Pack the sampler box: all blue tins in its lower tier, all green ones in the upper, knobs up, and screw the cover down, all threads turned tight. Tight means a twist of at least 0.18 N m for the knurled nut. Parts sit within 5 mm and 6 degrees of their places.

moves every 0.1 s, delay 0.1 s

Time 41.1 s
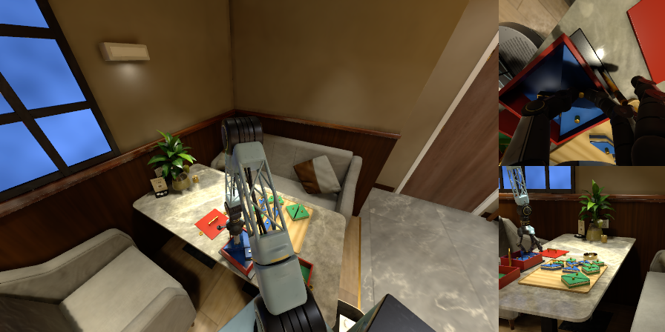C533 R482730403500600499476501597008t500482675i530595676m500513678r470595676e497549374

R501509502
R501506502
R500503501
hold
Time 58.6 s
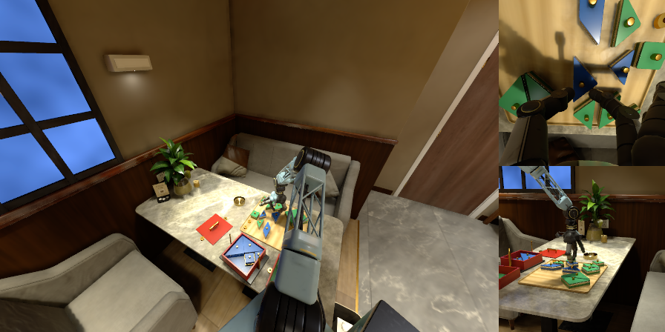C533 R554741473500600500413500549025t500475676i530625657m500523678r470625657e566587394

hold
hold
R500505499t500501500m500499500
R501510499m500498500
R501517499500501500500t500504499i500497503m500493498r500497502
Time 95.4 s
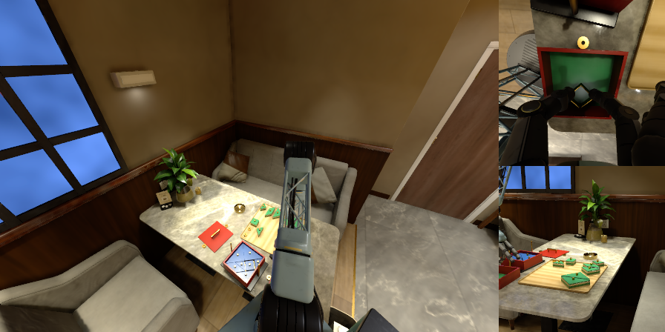C533 R554758364500600500548500588025t500475676i530625657m500523678r470625657e552578395

Rt500450505i500474518m500547505r500474518
Rt500445499i500471517m500553498r500475516
Rt500455493i500479511m500536495r500479511
Rt500474493m500524493
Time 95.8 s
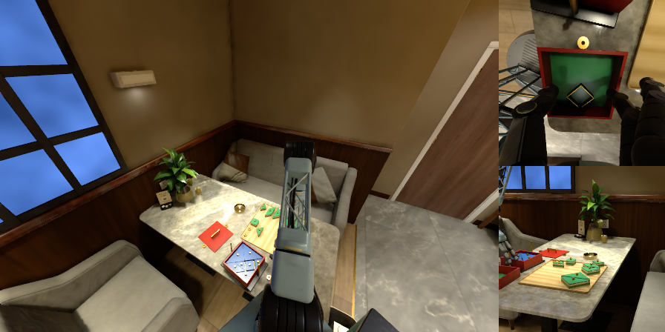C533 R554758364500600500548500588109t500434683i530602673m500567684r470603673e552578395

Rt500487495m500512496
Rt500493498r500497501
Rt500498499i500498501m500500499r500497501
R500503500t500504499i500494500m500494500r500494500
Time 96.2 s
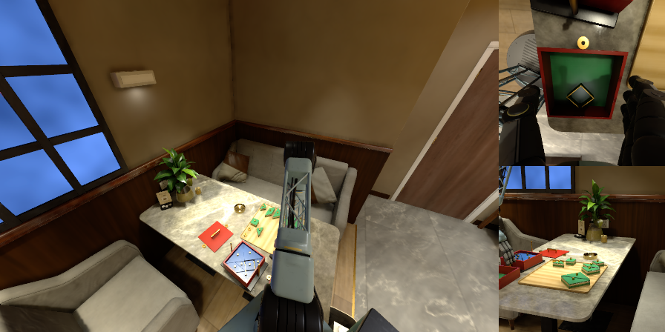C533 R554758364500600500548500588152t500408676i530591678m500590678r470591678e552578395

R500506500t500508500i500491500m500491500r500492500
R500510500t500510499i500490500m500490500r500490500
R500512500t500510500i500490500m500490500r500490500
R500514500t500509500i500490500m500490500r500490500
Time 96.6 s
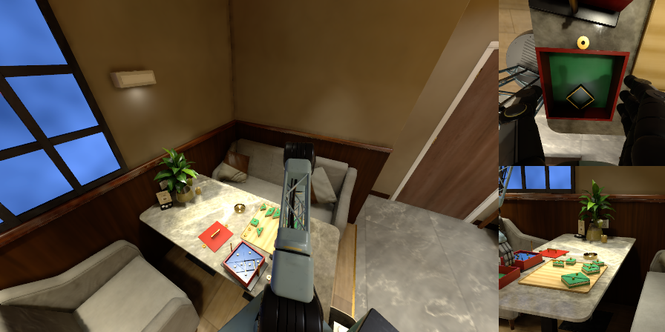C533 R554761364500600500548500588142t500415676i530582678m500581678r470582678e552580396

R500516501t500507500i500489500m500490500r500490500
R500518501t500506500i500489500m500489500r500489500
R500520499t500506499i500496500m500496500r500496500
R500521499t500507499i500496500m500496500r500496500
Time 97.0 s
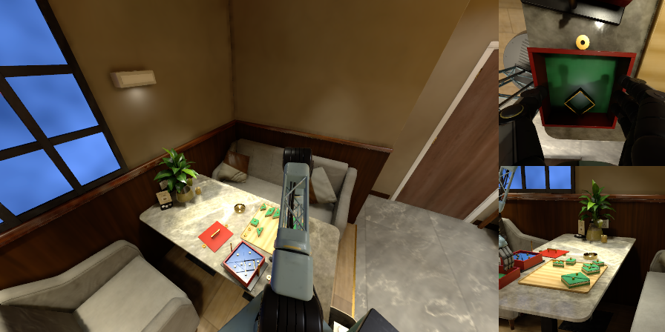C533 R554766364500600500548500588122t500424677i530570678m500570678r470571678e552588399

R500522500t500508500i500497500r500497500
R499521500t500501501m500496500
R499518500t500505501i500495500m500494500r500494500
R499513499t500499501i500500501m500499501r500500501
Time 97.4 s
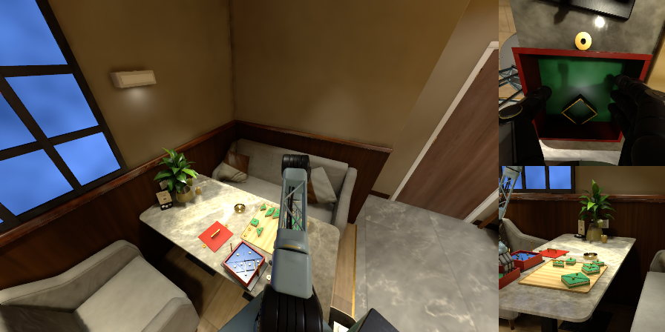C533 R554776364500600499548500588109t500432676i530564678m500564678r470565678e552598402

R500509499t500491501i500511501m500512501r500511501
R500506499t500483499i500519500m500521500r500519500
Ri500517499m500518499r500517499
R499501498
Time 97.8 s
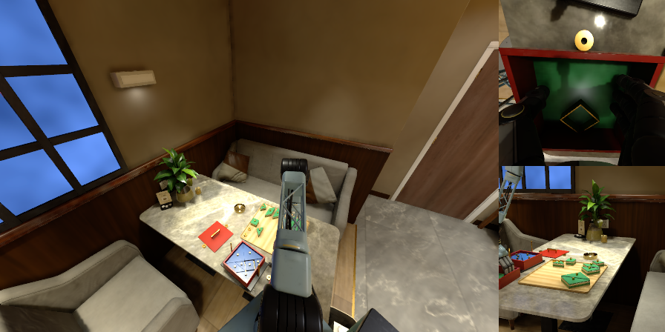C533 R553781364500600500548500588118t500427678i530569680m500569679r470569680e552603403

R499500498t500491498i500507498m500508498r500507498
R499500498i500507498m500507498r500507498
Rt500486496i500508498m500508498r500507498
R499499498t500483494i500508497m500509497r500508497
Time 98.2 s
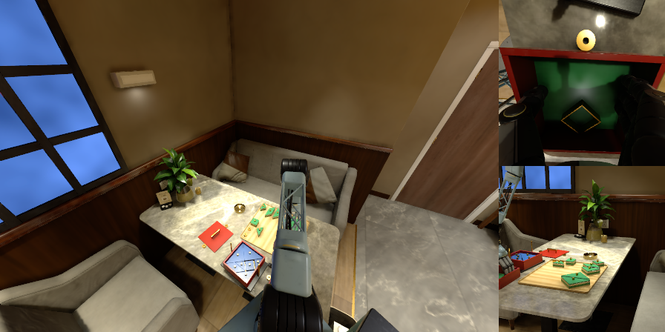C533 R553781363500600499548501588132t500424679i530579680m500579679r470579679e552603403

R499498498t500482494i500509497m500509497r500509497
R499495499t500480493m500510497
R500492500t500478491i500511496m500511496r500511496
R500485501t500477491
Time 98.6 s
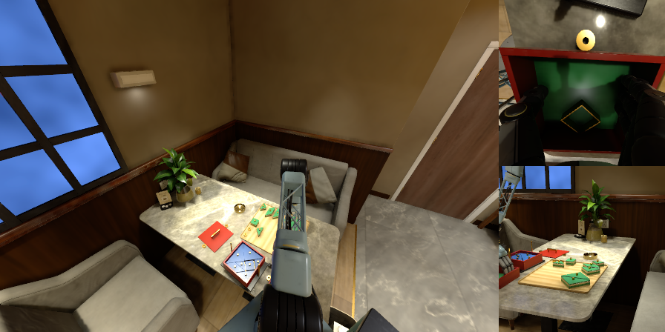C533 R553780363500600500548500588132t500424679i530579680m500579680r470579680e552603403

R500477501t500476490i500512495m500512495r500512495
R497465502t500475490i500513495r500513495
R494455504t500475490i500514495m500514495r500514495
R490448506500501500500t500474489i500515494m500515494r500516494
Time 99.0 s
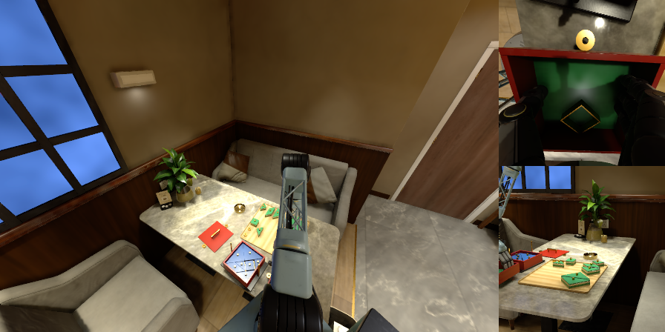C533 R552772363500600500548500588132t500424678i530578680m500579680r470578680e551593400

R487446506t500473489i500516494m500516494
R482447508500501500500i500517494m500516494r500517494
R476449511500502500500t500472488i500517493m500517493r500517493
R467455516499502500500t500471488i500518493m500517493r500518493
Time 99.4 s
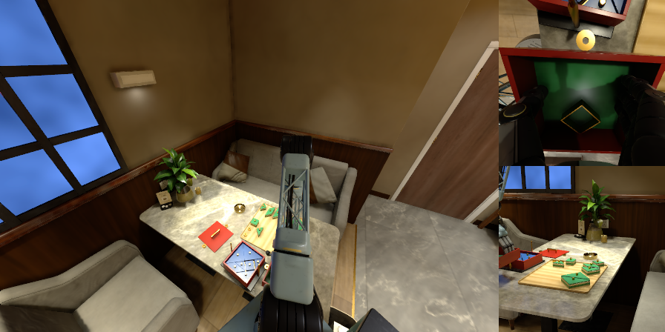C533 R547750366500600500549500587132t500424678i530579679m500579680r470579679e546568391

R460463521499502500500m500518493r500518493
R453475526500503500500t500469487i500518493m500518493r500519493
R450484528500503500500i500519492m500519492r500519492
R448490528499503500500t500468486i500519492m500519492r500519492
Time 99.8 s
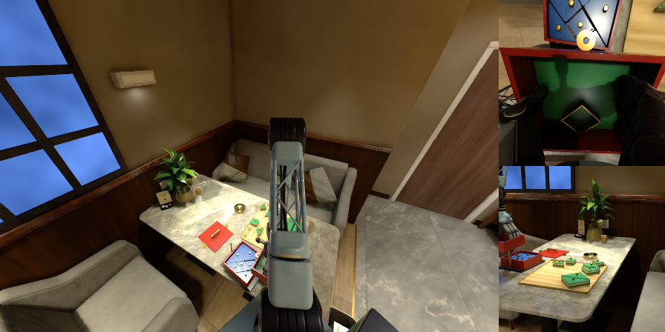C533 R532735374500600500553500585132t500425678i530580679m500580679r470581679e531550380

R448491527500503500500t500467486i500520492r500519492
R449493528500503500500t500466485m500520491
R449494529500503500500i500520491r500520491
R455503527500503500500t500465484i500520491m500521491
